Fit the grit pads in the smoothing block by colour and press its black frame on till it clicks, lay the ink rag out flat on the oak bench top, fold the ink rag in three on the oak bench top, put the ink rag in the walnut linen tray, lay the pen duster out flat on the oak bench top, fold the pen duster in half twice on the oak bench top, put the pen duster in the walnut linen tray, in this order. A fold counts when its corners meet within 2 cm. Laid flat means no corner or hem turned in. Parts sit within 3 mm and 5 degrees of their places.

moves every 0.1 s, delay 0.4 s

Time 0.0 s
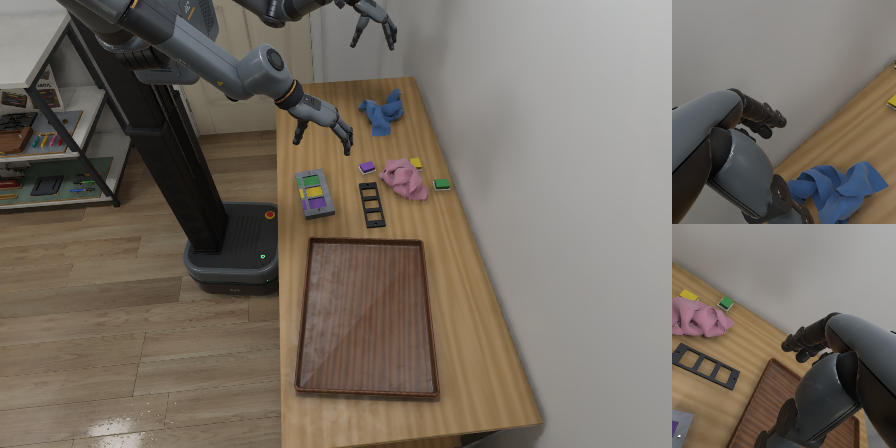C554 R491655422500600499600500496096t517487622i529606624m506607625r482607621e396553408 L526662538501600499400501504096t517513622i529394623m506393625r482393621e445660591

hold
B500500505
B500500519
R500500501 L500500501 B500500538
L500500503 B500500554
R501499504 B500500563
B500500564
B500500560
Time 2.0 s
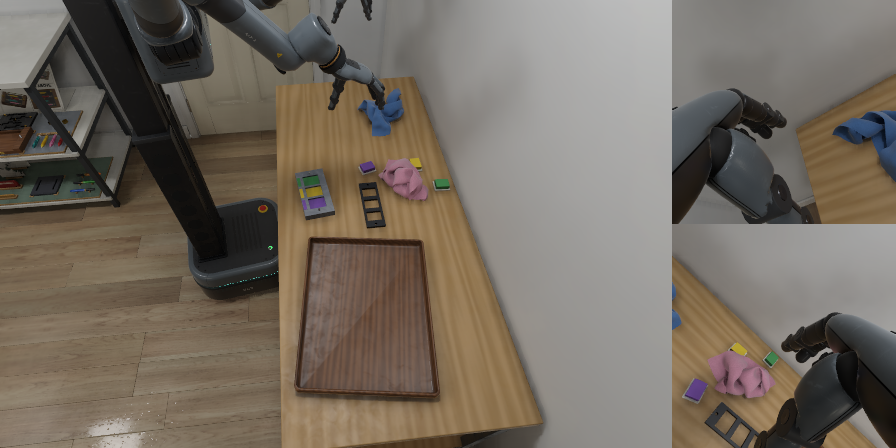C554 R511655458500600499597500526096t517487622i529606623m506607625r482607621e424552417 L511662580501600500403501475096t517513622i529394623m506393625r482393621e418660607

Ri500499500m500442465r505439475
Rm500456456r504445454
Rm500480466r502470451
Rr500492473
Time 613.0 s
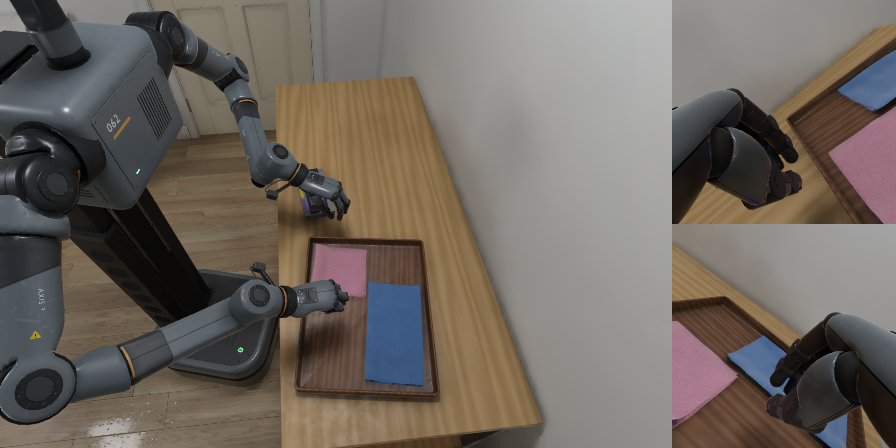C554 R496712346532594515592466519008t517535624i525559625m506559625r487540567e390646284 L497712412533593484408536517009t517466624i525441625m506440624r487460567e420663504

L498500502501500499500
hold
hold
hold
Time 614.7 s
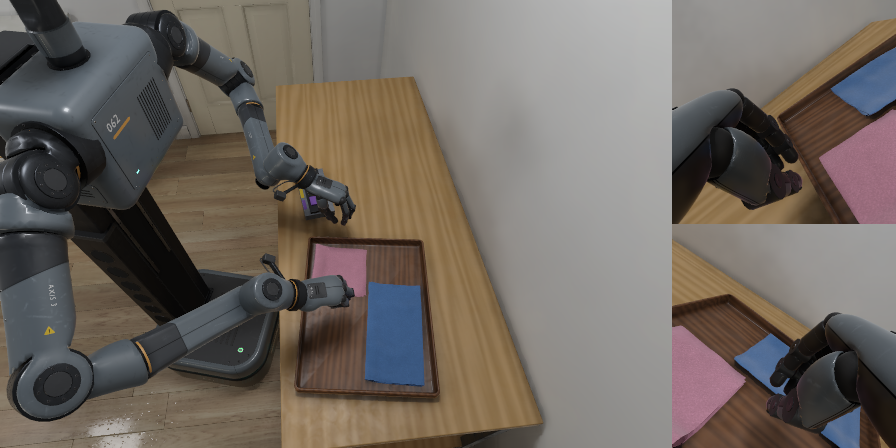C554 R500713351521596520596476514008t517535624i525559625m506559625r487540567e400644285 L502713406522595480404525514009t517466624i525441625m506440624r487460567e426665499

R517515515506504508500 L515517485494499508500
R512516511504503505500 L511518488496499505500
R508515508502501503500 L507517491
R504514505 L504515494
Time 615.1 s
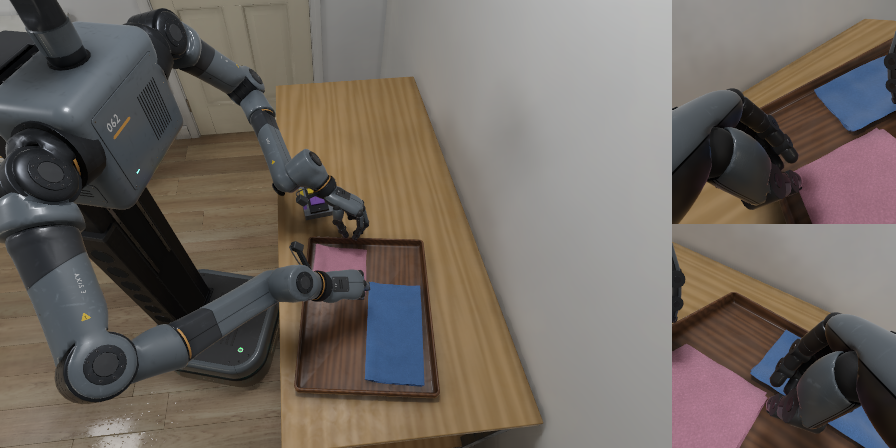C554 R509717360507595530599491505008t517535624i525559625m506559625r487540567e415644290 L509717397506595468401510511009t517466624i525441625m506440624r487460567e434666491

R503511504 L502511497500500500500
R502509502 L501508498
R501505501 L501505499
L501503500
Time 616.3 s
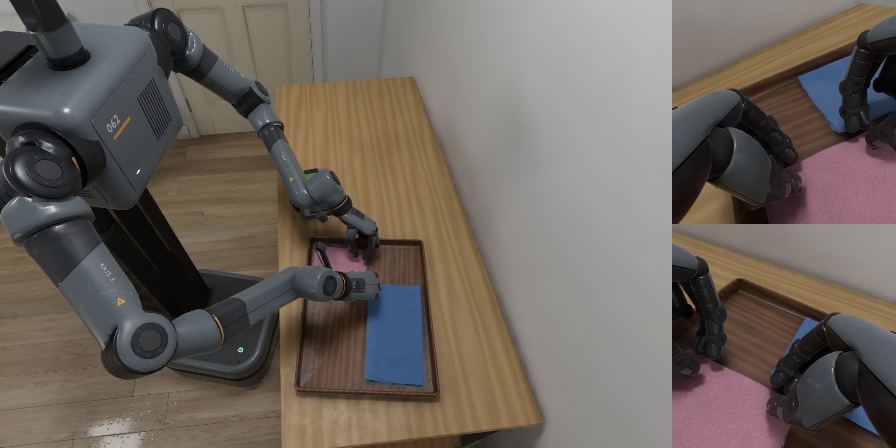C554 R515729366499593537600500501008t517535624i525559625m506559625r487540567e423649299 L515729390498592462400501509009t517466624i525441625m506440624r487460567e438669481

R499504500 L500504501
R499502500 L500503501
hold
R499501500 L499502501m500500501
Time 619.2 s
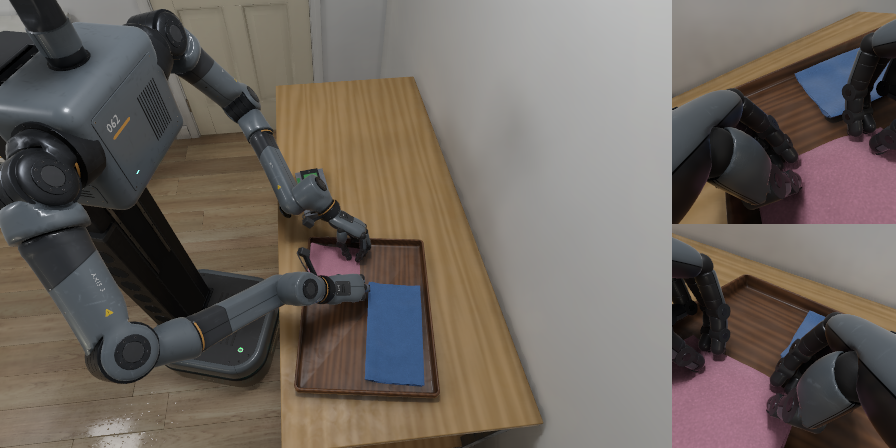C554 R509732367510593537599489501008t517535624i525559625m506559624r487540567e412659300 L511733390509592462401514509009t517466624i525441625m506441625r487460567e429674481

Rt499497501 Lt498503500
R501503500500500499500 L501504500t498504501
Rt498496501
R503503500t498495501 Lt498504501
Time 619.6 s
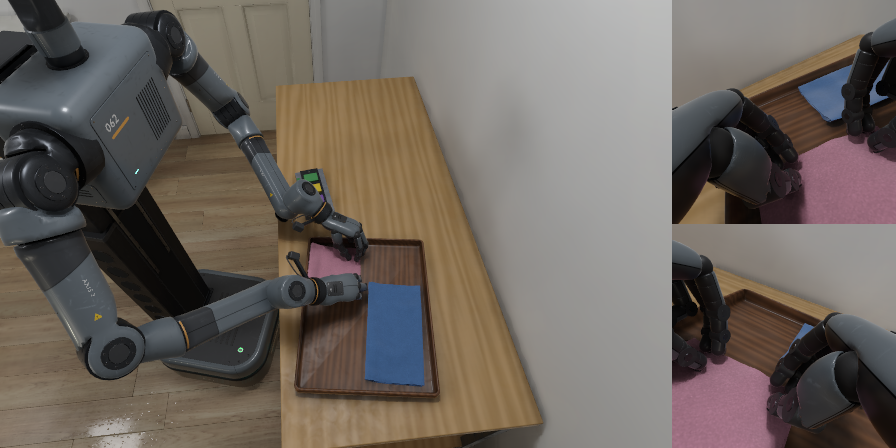C554 R508732367523591536597475502007t518536623i525559625m506560624r487540567e402667305 L510733390522589461404528509007t518464623i525441625m506440625r487460567e422677480

R504503499 L503504501t498505501
R505503499t498495501 L504504500
R506503499 L505504500
R507504499 L505505501t497505501
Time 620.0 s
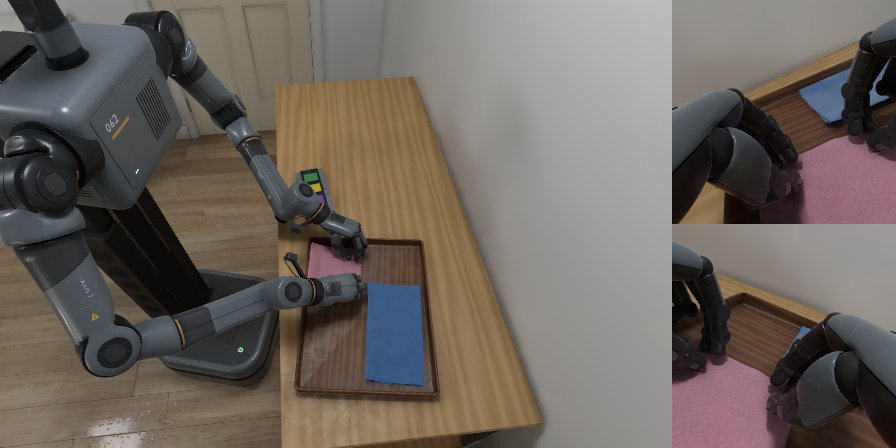C554 R508732367525590536596472501006t518537623i525559625m506560624r487540567e399669306 L510733390525589461405531509007t518464623i525441625m506440624r487460567e421678479

R507504499 L505505501
R507504499 L505505500
R507504499 L506505500
R506504499 L506505501t497504502
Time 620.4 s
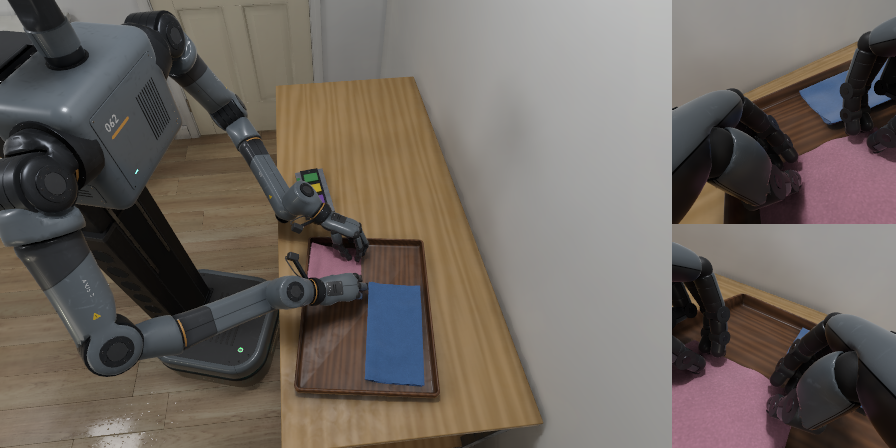C554 R509732367525590536596472501009t517534623i525559625m506560624r487540567e401669307 L510733390525589461405531509008t517465623i525441625m506440624r487460567e421677479

R504504499t498497501
R503504499
L502506501
Lt497505500
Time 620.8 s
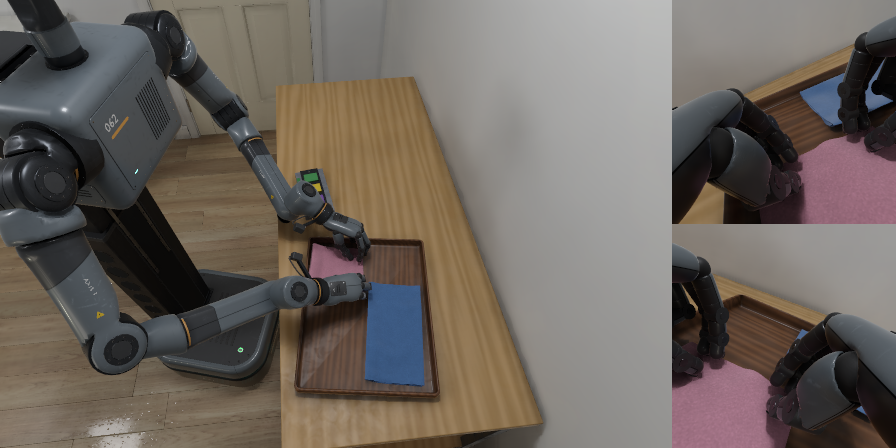C554 R511732367525590536596472501009t517534623i525559625m506560624r487540567e403669307 L512733390525588461405531509008t517465623i525441625m506440624r487460567e422677478

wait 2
R501501499 L502502501
R501498500 L502499501
R502495501500500503500 L503496501500499503500
R502493500500500506500t499499500 L502494501500500506500t499503500
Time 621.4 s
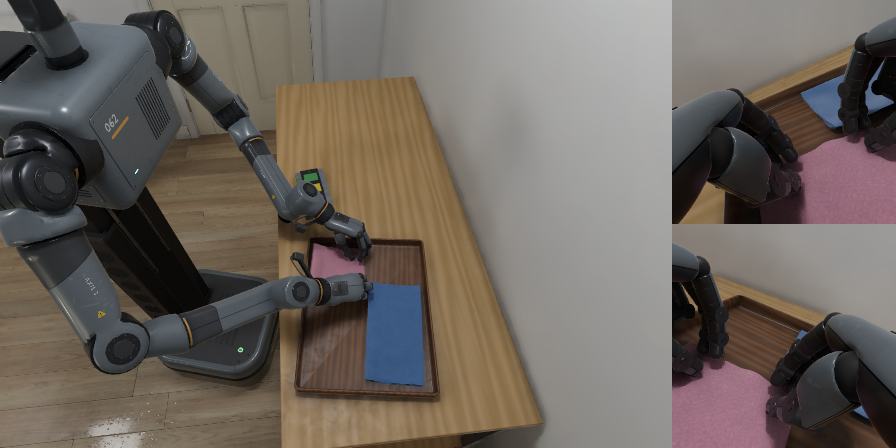C554 R512732367525590536596472501009t517534624i525559625m506560624r487540567e403668307 L512733390525588461405531509008t517466624i525441625m506440624r487460567e423677478

R504493500501500509500e528473482 L502494500501500510500t500501500
R505497500501500512500t501502499 L504496500501500513500t502497500
R506501499501500513500 L504500499501500514500t502496500
R505503499500500513500t501502500 L504503500501500513500e522487501
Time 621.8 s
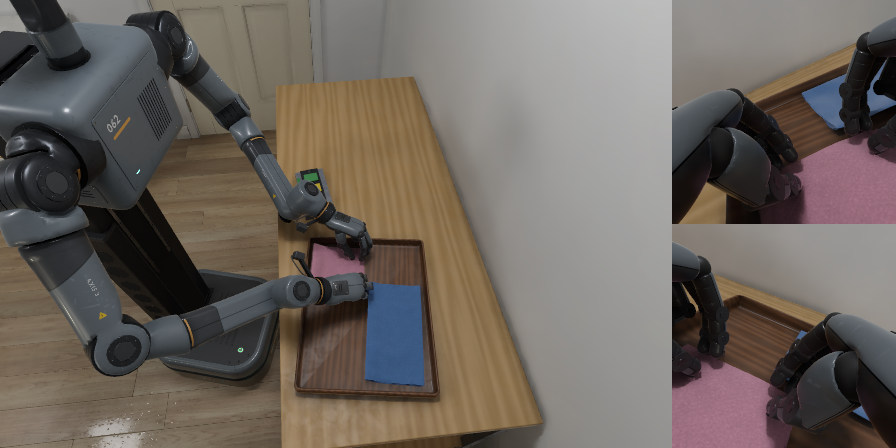C554 R512731367524590536597474501011t516532624i525559625m506560624r487540567e404667306 L513732390523589461405529508012t515469624i525441625m506440624r487460567e424677479

R503504499500500509500t501501500 L502505500501500510500
R501505499500500506500 L501505501501500506500
R500505500 L499504500
R500502500 L500503499
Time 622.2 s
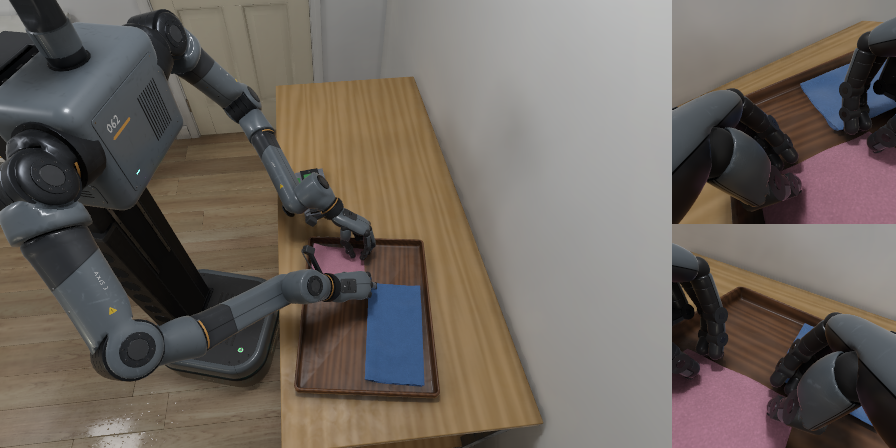C554 R514730367509592537599490501010t516533624i525559625m506560624r487540567e417655300 L514731390508592461401512508011t516468624i525441625m506440624r487460567e432672481

hold
L499502500m500500501
R499500500m500499500 L498501500500500501500
R497500500500500501500 L498501500
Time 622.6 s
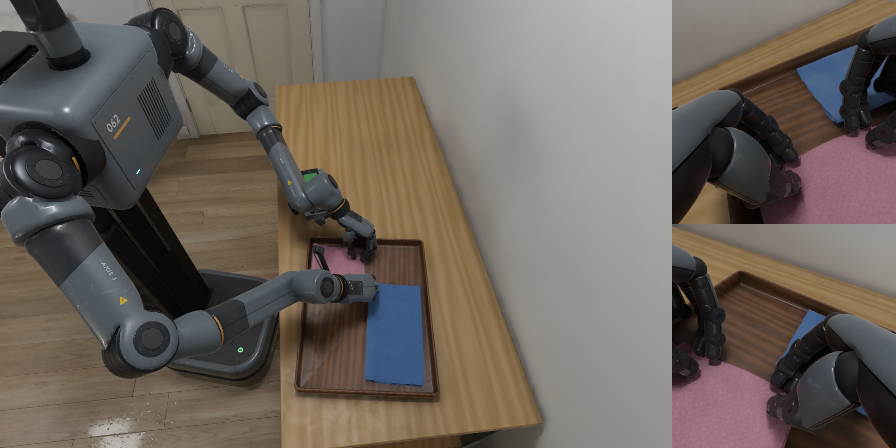C554 R514732366500593537600500501008t517534624i525559625m506560624r487540567e423650300 L514733390498593462400501509009t516466624i525441625m506440624r487460567e437670481

R496500499 L497502499500500501500
R495500499500500501500 L496502499500500501500
R494500499500500501500 L495502499500500502500
R495500498500500501500 L495502499
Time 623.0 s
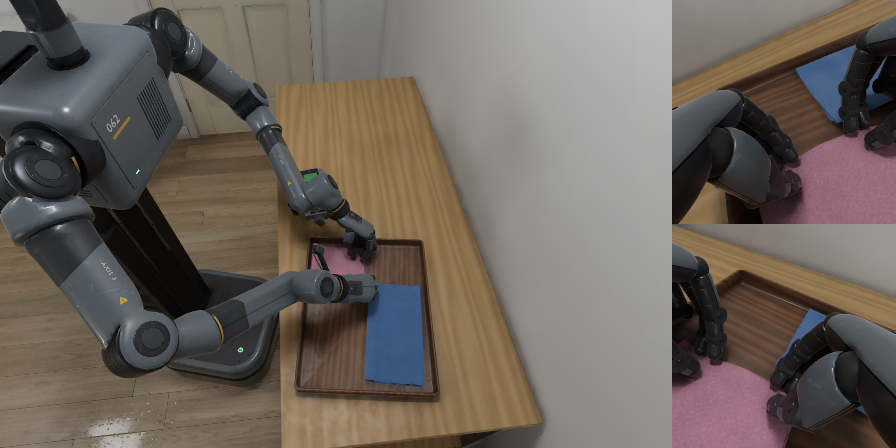C554 R514732367500593537600500501008t517534624i525559625m506560624r487540567e423650300 L514733390498593462400501509009t516466624i525441625m506441624r487460567e437670480

R496500498500500501500 L495502499
R496501499500500502500 L496502499500500501500
R496500500 L497502499500500502500m500499501
hold
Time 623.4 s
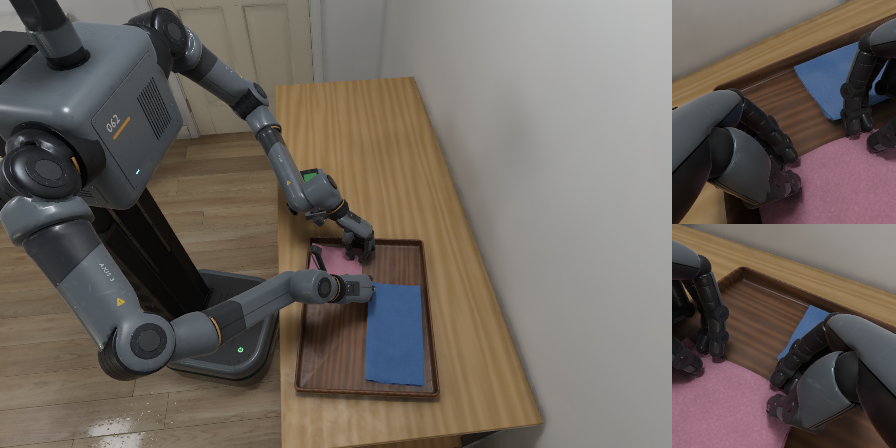C554 R512732366498593537600501501008t517534624i525559625m506559624r487540567e422650299 L512733389497592462400500509009t516466624i525441625m506441624r487460567e437670481

R499500500 L498502500
hold
L499502500
hold
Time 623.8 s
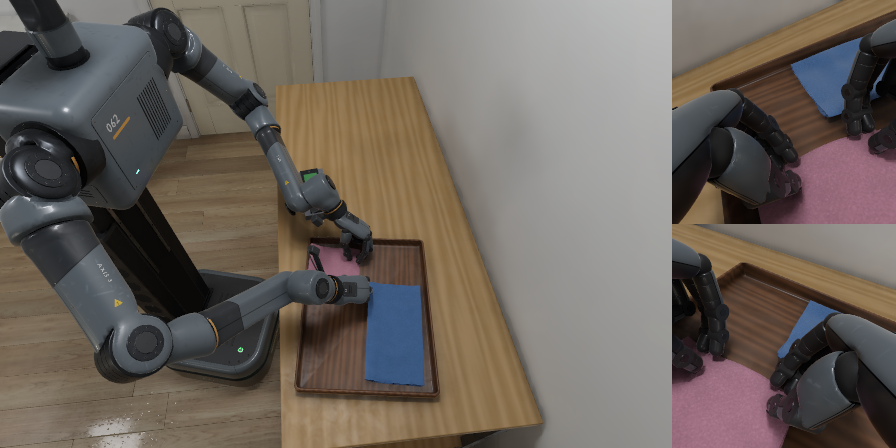C554 R510732366497593537600503501008t517534624i525559625m506559624r487540567e422649298 L511733389495592462400499509009t516466624i525441625m506441624r487460567e437670481

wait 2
R500499500 L499501500
R500498500 L499499500
R500496500 L500497500
R500493500 L500494500
R500490499 L500490500
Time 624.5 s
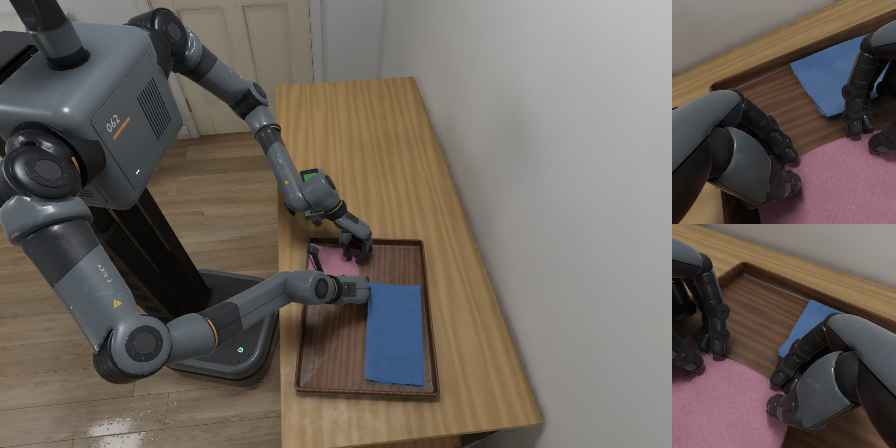C554 R509732366497593537600503501008t517534624i525559625m506559624r487540567e422649298 L511732389495592462400498509009t516466624i525441625m506441625r487460567e437670481

R499487497 L499486503
R497484496 L497483505
R496484493 L495484509m500501500e501493514
R494485490500499499500 L494484511500500499500
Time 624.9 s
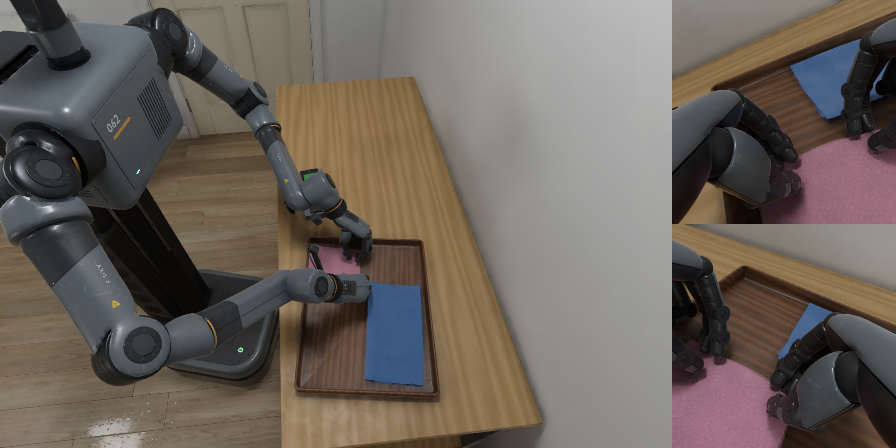C554 R509730366497593537600503501008t517534624i525559625m506559624r487540567e422648297 L510731389495592462400498509009t516466624i525441625m506440625r487460567e437670481

R491487486498498496500 L492485515502501496500m500500499
R488489483497496493500 L489486518503502492500m500500499
R485490481496495489500 L487488521504502489500
R484491480495494487500 L486490522505502487500
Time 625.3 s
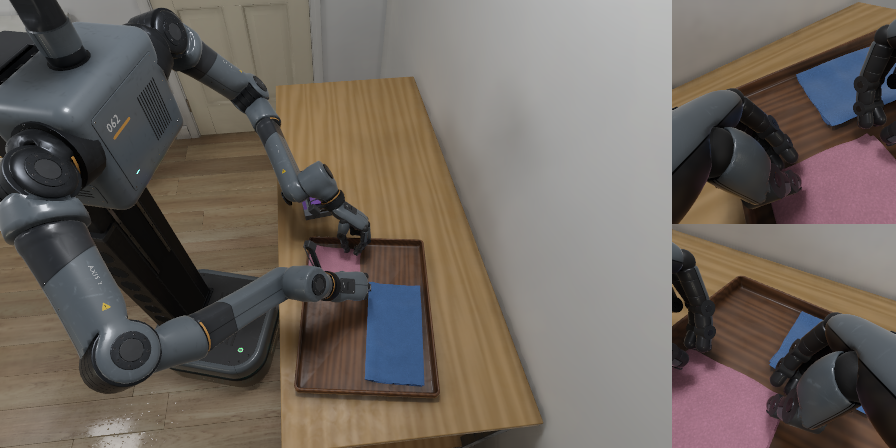C554 R508723363497593537600503501008t517534624i525559625m506559624r487540567e421644294 L509724392495592462400498509009t516466624i525441625m506441625r487460567e437668485

R483493480494494486500 L485491522506502486500
R484494480494494486500 L485491521506503486500
R484495481494494486500 L486492520506503486500e479494519
R483495482494494486500 L486492520506502486500
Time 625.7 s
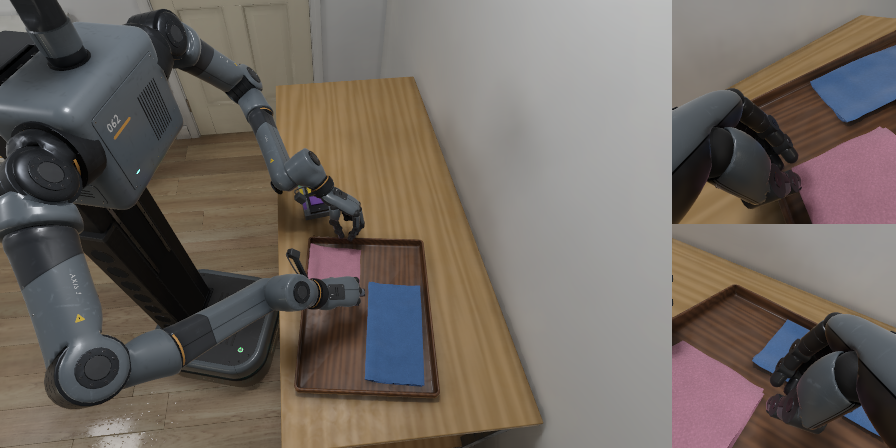C554 R503718355507594532599490507008t517534624i525559625m506559624r487540567e412642287 L505718400506594467401510511009t516466624i525441625m506441624r487460567e431666494

R483496484495494487500 L485493519505502487500
R484496484495494488500 L485494518505502488500
R486498485495495489500 L487495516505502489500
R488499487496496490500 L489497514504502490500
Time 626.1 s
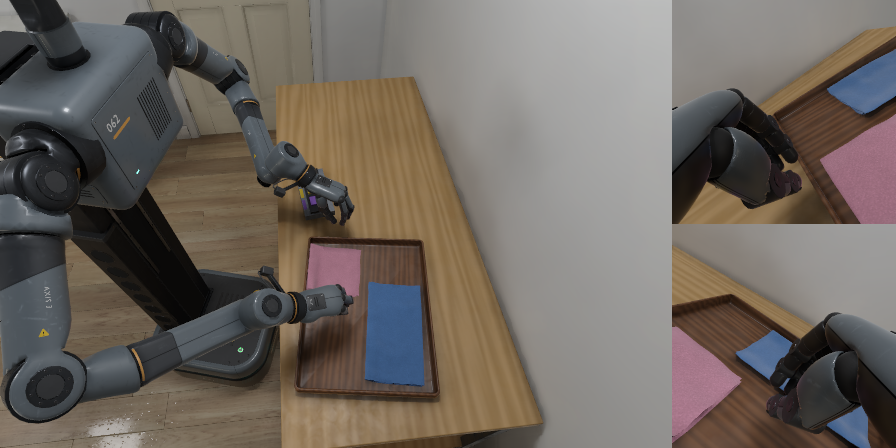C554 R497715346524594525594471518008t517534624i525559625m506559624r487540567e395645284 L499714409525594476406529517009t516466624i525441625m506441624r487460567e421665502

R490500489497496491500 L491498512503502492500
R491500491497497493500 L493499510502501494500
R494501494498498496500 L495499507502501495500
R496501496499499497500 L497500504
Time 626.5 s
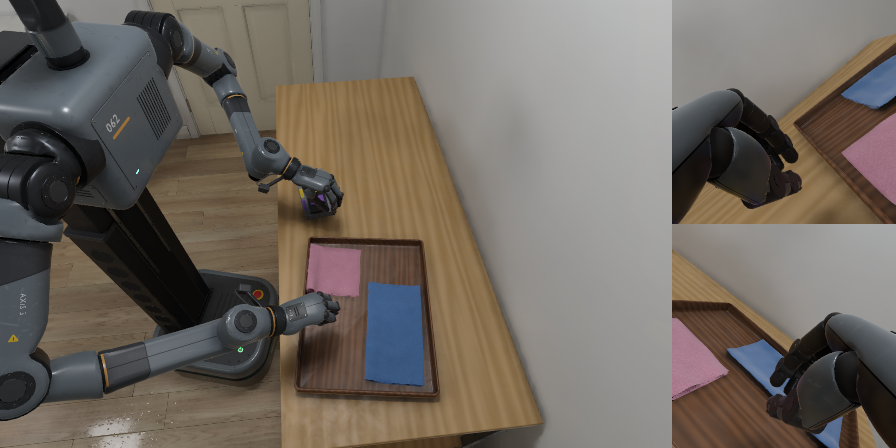C554 R491713340538590520586457528008t517534624i525559625m506559624r487540567e378651287 L494711417540590482413544522009t516466624i525441625m506441624r487460567e412662508

R498500497 L499500502501500498500
L499500501
hold
hold
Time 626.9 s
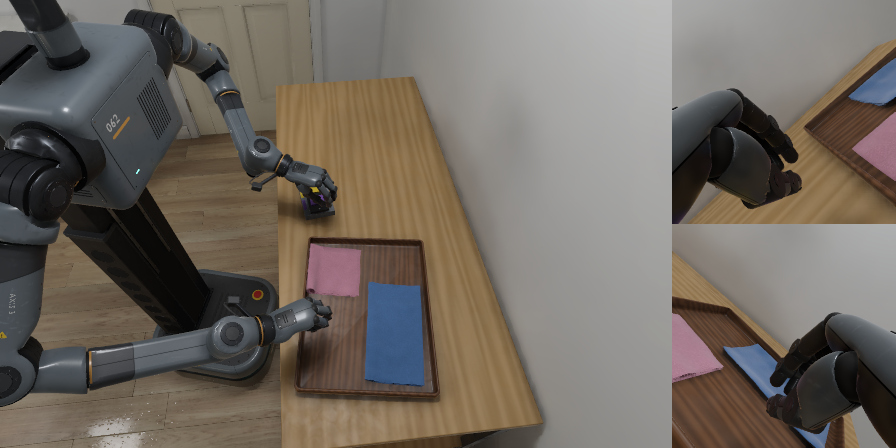C554 R488713336546587519581451533008t517534624i525559625m506559624r487540567e368657293 L491710421548586484418550526009t516466624i525441625m506441624r487460567e406660511

hold
R499500500t500494500i501506500m500506500 Lt500504499i500495499m500495500
R498499500499500500500t500489500i501511500m500511500 L499499500t500510499i501489499m500490500
R497496500499501500500t500484500i501516500m500516500 L497496501t500515500i501485500m500485500
R494493501499503500500t500483500i502517500m500517500 L495494502501500501500t500518500i502483500m500483500
R490489502499504501500t500482500i502517500m500518500 L492491504t500518500i502483500m500482500e500491508
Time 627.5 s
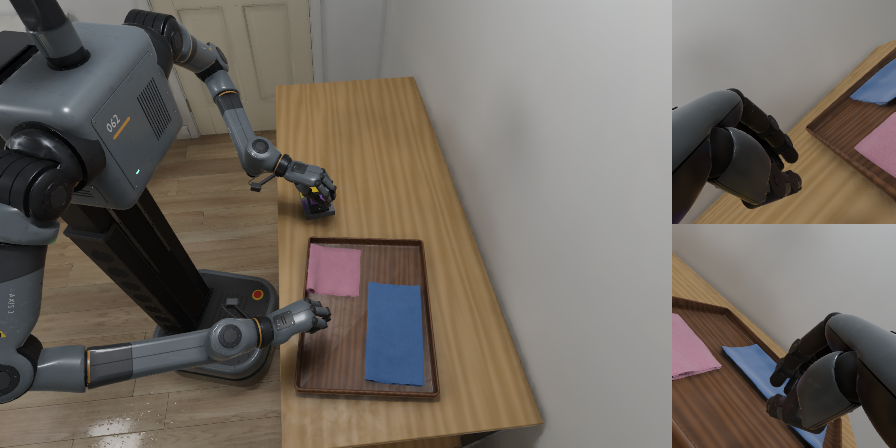C554 R488713336546587519580450533008t517534624i525559625m506559624r487540567e367658294 L491710421549586485418551526009t516466624i525441625m506441624r487460567e405660511

R487486502499505501500t500482500i502517500m500518500 L489488505501501501500t500518500i502482500m500482500
R484484502498506501500t500482500i502517500m500518500 L487486507502501501500t500518500i501484500m500483500
R481482503498507502500t500482499i501514500m500517500e487480490 L486485509502500501500t500517499i502483500m500483500
R479481503498508502500t500485498i501511499m500515500 L484485510502500501500t501516498i501488500m500484500
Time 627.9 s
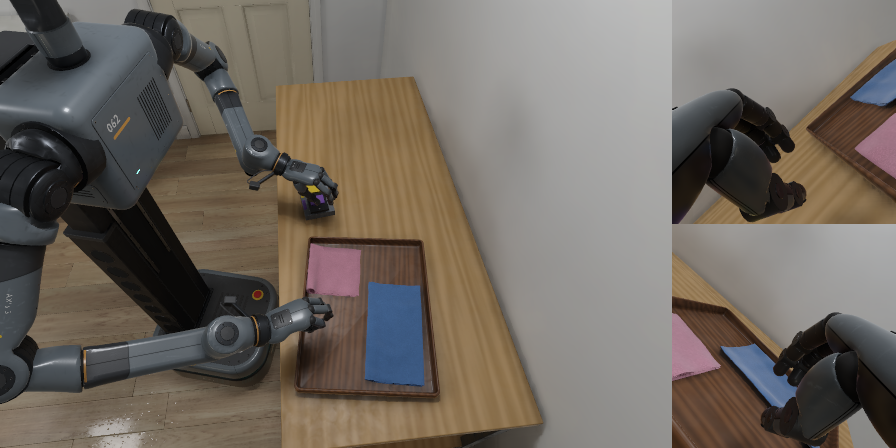C554 R487711336547587517581450532039t517519624i526575625m506575624r487540567e365657293 L490709422548586485418551526038t516480624i526426624m506426624r487460567e405659512

R479482502498508501500e486480493 L484485511502500502500
R478483503497508501500i501506499 L483485513502500502500i500496499
R477484505497508502500 L483486514503500501500m500499500
R477485507498508502500 L484488515503501501500
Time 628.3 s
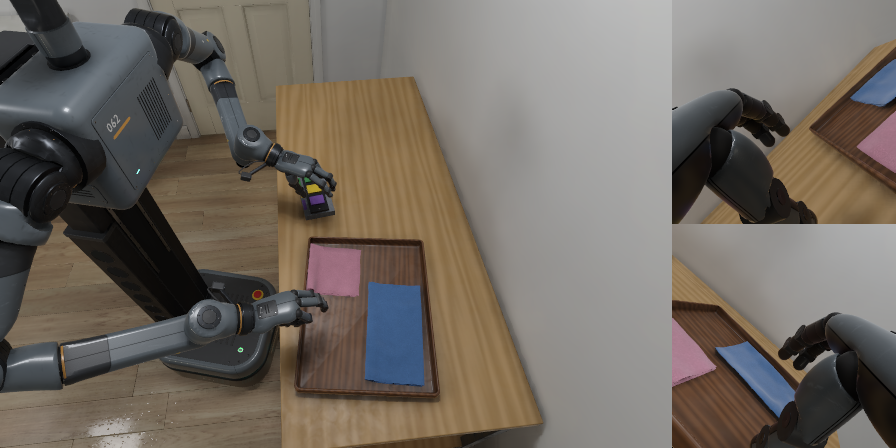C554 R480704336546588511584453526085t517496624i528597625m506598625r487540567e359650290 L484703425547587486417549528083t516503624i528404625m506403625r487460567e403653517

R478486508498508502500 L486489515502501501500
R480489507498507502500 L487490514502500501500e498471511
R483491506498506501500 L489492513502500501500
R488494505498504501500 L492495510
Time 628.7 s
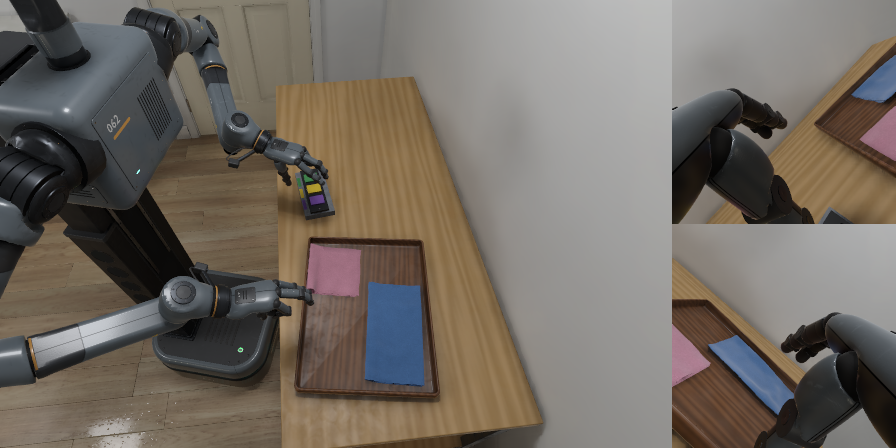C554 R470697337545589502588455516096t517488622i529605624m506607625r487540567e353642288 L477697430545589489416546529096t517513622i529395624m506393625r487460567e400644522

R491496504499503501500 L494497507
R494498502 L497498504
R497499502 L499499502
hold
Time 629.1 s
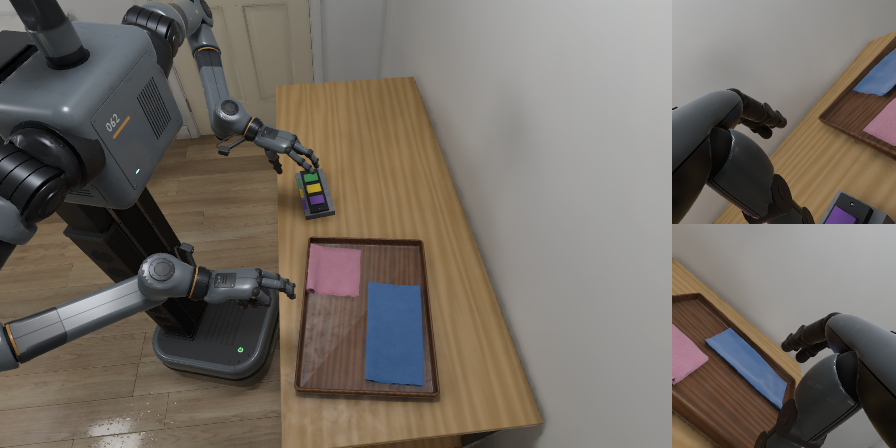C554 R461692340543590495590458508096t517487622i529606623m506607625r487540567e348639289 L471693436543590491416544531096t517513622i529394624m506393625r487460567e398632527

R500500500
hold
hold
hold
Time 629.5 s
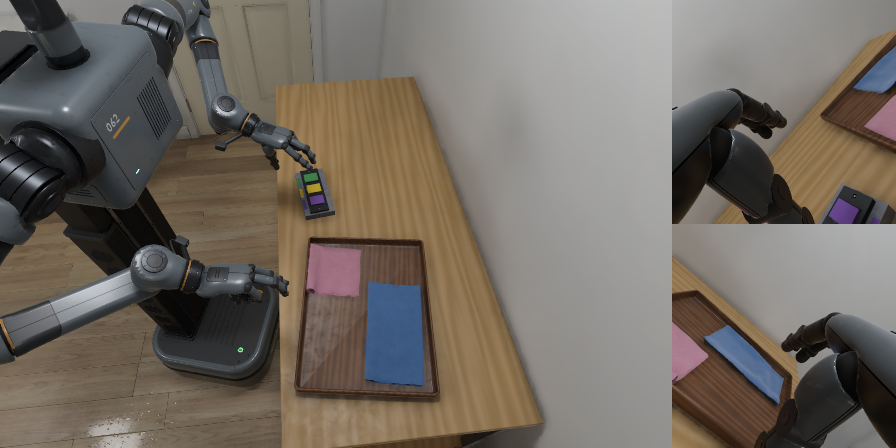C554 R458690341542590493591458506096t517487622i529606623m506607625r487540567e346638290 L469692438543590492416543532096t517513622i529394624m506393625r487460567e398627528

hold
hold
hold
hold
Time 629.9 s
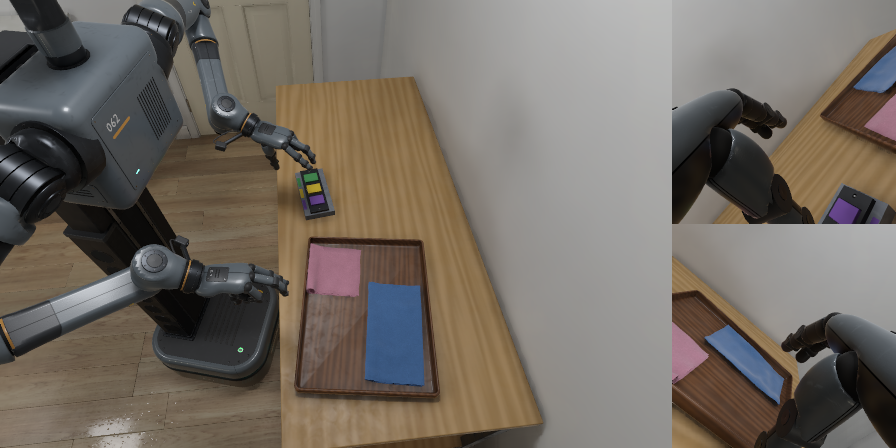C554 R458690341542591493591458506096t517487622i529606623m506607625r487540567e346638290 L469692438543590492416543532096t517513622i529394624m506393625r487460567e398627528

hold
hold
hold
